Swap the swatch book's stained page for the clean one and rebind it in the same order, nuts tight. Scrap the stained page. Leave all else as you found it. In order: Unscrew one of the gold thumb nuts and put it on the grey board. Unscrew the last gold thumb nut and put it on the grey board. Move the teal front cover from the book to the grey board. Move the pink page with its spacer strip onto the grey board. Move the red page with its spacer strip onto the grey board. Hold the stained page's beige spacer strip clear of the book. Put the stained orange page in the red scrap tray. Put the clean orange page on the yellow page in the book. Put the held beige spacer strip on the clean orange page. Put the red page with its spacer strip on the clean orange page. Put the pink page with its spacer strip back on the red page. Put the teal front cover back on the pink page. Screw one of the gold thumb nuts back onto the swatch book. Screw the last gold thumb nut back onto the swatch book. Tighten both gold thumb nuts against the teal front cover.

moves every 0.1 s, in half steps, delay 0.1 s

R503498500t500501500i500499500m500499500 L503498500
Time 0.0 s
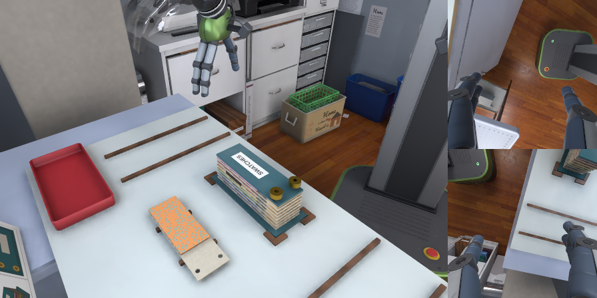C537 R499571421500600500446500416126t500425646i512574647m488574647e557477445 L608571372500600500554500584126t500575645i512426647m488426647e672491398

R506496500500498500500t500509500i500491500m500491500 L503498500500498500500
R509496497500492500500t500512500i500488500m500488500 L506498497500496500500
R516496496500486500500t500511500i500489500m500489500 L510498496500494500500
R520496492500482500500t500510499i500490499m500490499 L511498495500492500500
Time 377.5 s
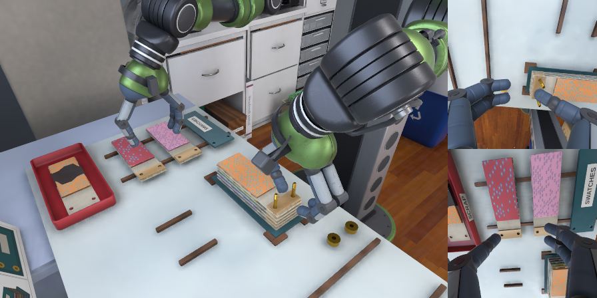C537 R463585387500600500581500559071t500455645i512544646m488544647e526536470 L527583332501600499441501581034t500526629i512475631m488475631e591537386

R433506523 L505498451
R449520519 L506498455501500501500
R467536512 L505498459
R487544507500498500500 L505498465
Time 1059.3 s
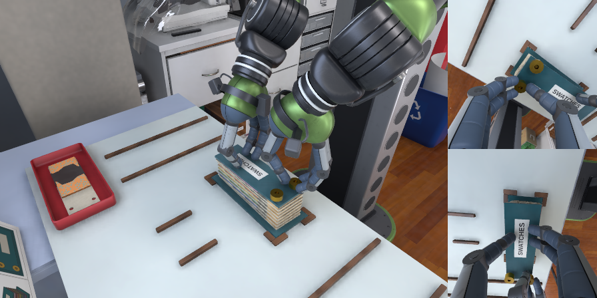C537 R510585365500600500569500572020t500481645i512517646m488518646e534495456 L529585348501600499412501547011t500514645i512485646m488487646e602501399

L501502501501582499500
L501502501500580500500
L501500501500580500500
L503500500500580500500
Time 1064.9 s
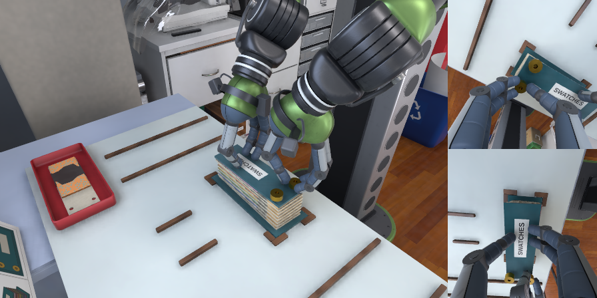C537 R510585365500600500569500572020t500481645i512517646m488518646e534495456 L529585348501600499415502553010t500515645i512488646m488487646e601501398

L501502501501580499500
L501502501500580500500
L503502503500580500500
L503500503500580500500
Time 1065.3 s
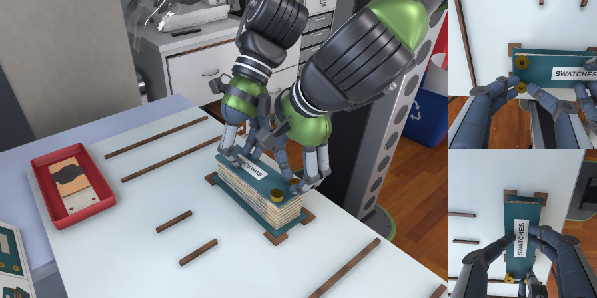C537 R510585365500600500569500572020t500481645i512517646m488518646e534495456 L529585348500600499451501587010t500515645i512488646m488487646e595500392

L503500503501578499500
L501500501501556499500
hold
Lt500499500i500501500
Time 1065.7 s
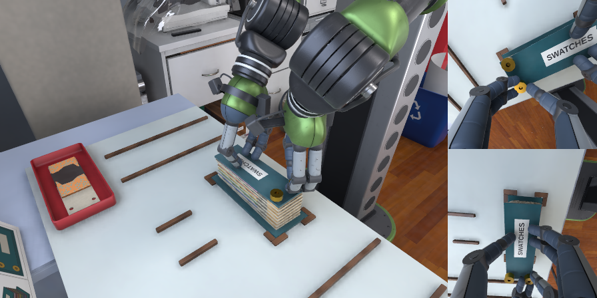C537 R510585365500600500569500572020t500481645i512517646m488518646e534495456 L530585348500600499494501600010t500515645i512487646m488487646e590499387

Lt500498500m500502500
L501500501499500499500t500498499
Li500502499
Lt500499500i500501500m500501500
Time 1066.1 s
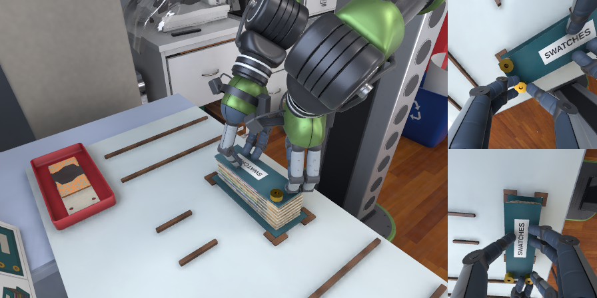C537 R510585365500600500569500572020t500481645i512517646m488518646e534495456 L530584348500600499498501600010t500515645i512487647m488487647e589499387

Lt500498499i500502499m500502499
Lt500498500
hold
Li500502500
L500500503t500499500i500501500m500501500
L500498503500498500500t500503500i500497500m500497500
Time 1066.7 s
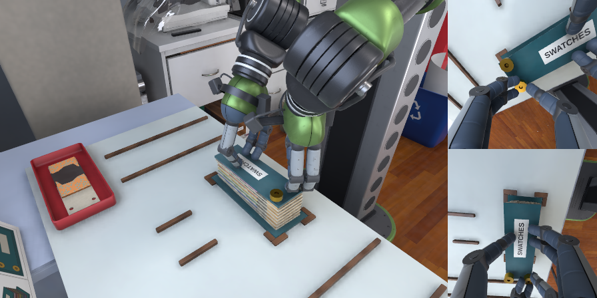C537 R510585365500600500569500572020t500481645i512517646m488518646e534495456 L530584348501600499498501600010t500514645i512487646m488488646e589499387

L500498503500468500500t500505500i500494500m500494500
L499500501500430500500t500505500
Rt500500501 L500498500500402500500
L500498500499390501500
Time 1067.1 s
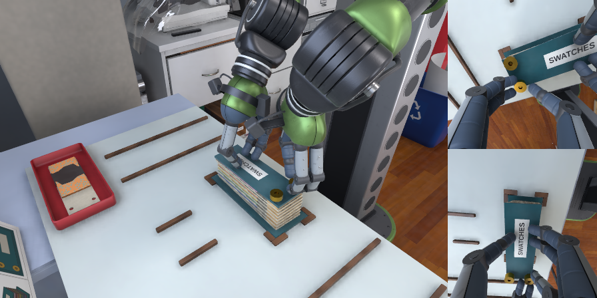C537 R510585365500600500569500572020t500481645i512518646m488518646e534495456 L529584348501600499473501596019t500519645i512482646m488482646e591500388

L499498501499386501500
L499498501499386501500
L499498501499386501500
L499498501499388501500
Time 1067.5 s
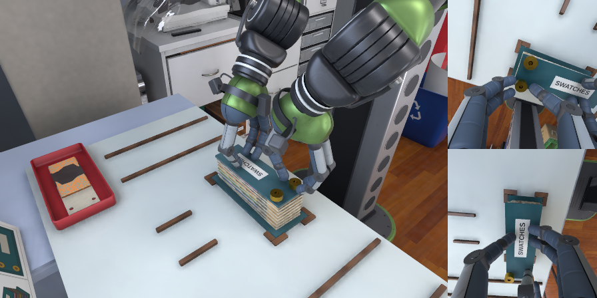C537 R510585365500600500569501572020t500481646i512518647m488518646e534495456 L529584348502600500418502557021t500520645i512481646m488482646e599501396

L500498500499388501500
L499500499497390503500
L499500499497418503500
L497502500497456503500
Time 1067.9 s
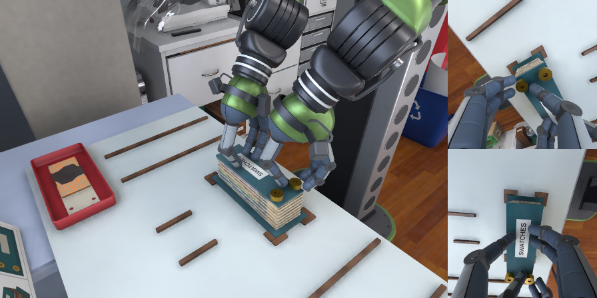C537 R510585365500600500569501572020t500481646i512518647m488518646e534495456 L529584347502600501400502492021t500520645i512481646m488482646e606501403

hold
hold
L501500501
hold
hold
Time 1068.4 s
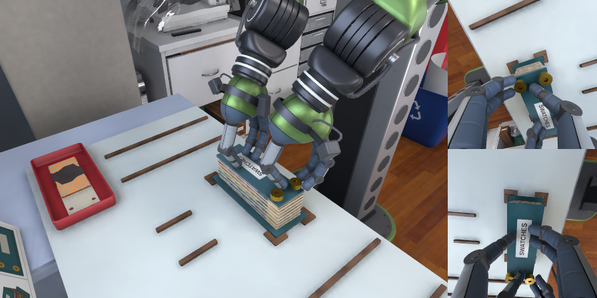C537 R510585365500600500569501572020t500481646i512517647m488518646e534495456 L529585347501600501402501481021t500520645i512481646m488482646e608501404

hold
hold
hold
hold
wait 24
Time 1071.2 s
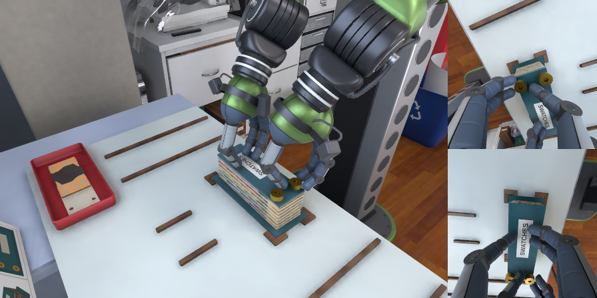C537 R510585365499600500569501572020t500481646i512517647m488518646e534495456 L529585347501600500402501481021t500520645i512481646m488482646e608501404

hold
hold
hold
hold
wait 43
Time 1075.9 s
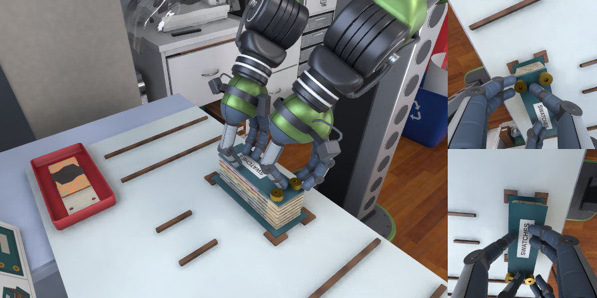C537 R510585365499600500569501572020t500481646i512517647m488518646e534495456 L529585347501600500402501481021t500520645i512481646m488482646e608501404

hold
hold
R501500501
R500496503 L501500501
R500494503
R500492503
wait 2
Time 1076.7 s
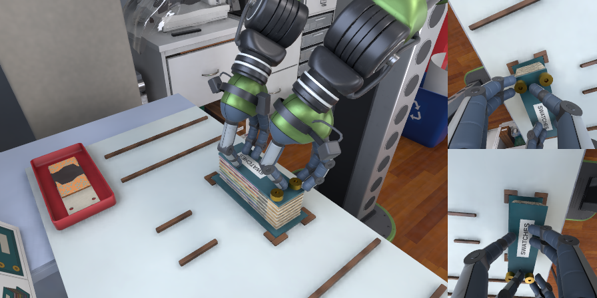C537 R510584365500600500569500572020t500481646i512518647m488518646e534495457 L529585347501600500402501481021t500520645i512481646m488482646e608501404

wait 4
Lt500497500i500503500m500503500
Lt500496500i500504500m500504500
Lt500496500i500504500
Lt500496500i500504500m500504500
